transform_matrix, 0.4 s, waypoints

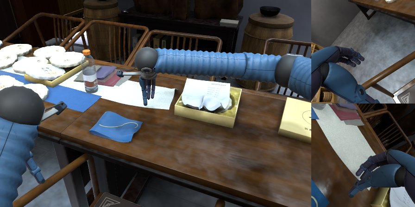R 699 -644 82, -1 4 -100, 35 -94 -4, 33, tips 15 18 144, 23 66 143, 6 65 142, -11 66 138. L 776 -96 182, 0 0 -100, -100 0 0, 116, tips 15 27 139, 23 -111 142, 6 -111 142, -11 -111 137. Camera 312 160 652, 33 -77 -55, -92 -39 0
right matrix: 0.938 0.346 -0.011 0.699 0.346 -0.937 0.038 -0.644 0.003 -0.039 -0.999 0.082; gripper: 0.033; thumb: 0.015 0.018 0.144; index: 0.023 0.066 0.143; middle: 0.006 0.065 0.142; ring: -0.011 0.066 0.138
left matrix: 0.000 -1.000 -0.002 0.776 -1.000 0.000 0.002 -0.096 -0.002 0.002 -1.000 0.182; gripper: 0.116; thumb: 0.015 0.027 0.139; index: 0.023 -0.111 0.142; middle: 0.006 -0.111 0.142; ring: -0.011 -0.111 0.137

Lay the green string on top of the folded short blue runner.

right matrix: 0.951 0.310 -0.017 0.674 0.310 -0.950 0.044 -0.722 -0.002 -0.047 -0.999 0.070; index: 0.023 0.065 0.142; middle: 0.006 0.066 0.142
left matrix: 0.000 -1.000 -0.001 0.776 -1.000 0.000 0.001 -0.096 -0.001 0.001 -1.000 0.181
